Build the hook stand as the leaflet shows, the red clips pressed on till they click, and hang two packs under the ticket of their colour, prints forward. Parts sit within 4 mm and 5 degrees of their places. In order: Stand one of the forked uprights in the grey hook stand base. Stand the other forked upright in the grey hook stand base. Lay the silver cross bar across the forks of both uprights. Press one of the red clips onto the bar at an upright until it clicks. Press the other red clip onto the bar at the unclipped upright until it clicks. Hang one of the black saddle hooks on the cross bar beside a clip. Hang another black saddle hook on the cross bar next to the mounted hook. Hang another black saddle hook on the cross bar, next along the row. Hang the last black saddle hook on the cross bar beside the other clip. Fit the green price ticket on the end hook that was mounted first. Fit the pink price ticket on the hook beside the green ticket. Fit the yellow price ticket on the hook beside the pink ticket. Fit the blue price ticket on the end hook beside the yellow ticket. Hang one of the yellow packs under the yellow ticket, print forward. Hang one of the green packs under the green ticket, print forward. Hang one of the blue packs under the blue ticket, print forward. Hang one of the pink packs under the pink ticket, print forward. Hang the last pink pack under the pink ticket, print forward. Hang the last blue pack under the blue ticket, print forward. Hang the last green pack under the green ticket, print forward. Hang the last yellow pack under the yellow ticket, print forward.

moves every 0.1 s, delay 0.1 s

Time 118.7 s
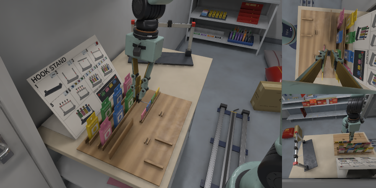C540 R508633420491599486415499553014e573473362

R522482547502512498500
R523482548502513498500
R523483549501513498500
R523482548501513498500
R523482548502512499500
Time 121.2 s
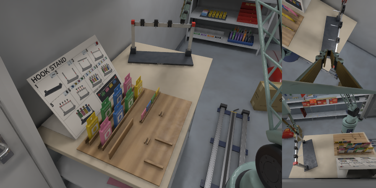C540 R570599546485599499506502600014e597506429

R508505518
R503507509502501499500
R500506503
R500504501
R500502500
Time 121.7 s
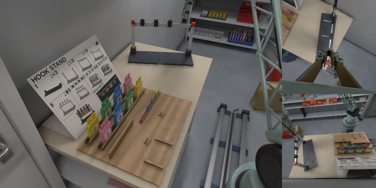C540 R572602551486599501507500600014e597509433

hold
hold
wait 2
R500502500
R500504500
R500506500
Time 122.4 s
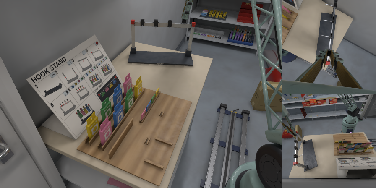C540 R572603551486599501507500600014e597509433

R500506500
R500506500
R500505500
R500505500
R500505500
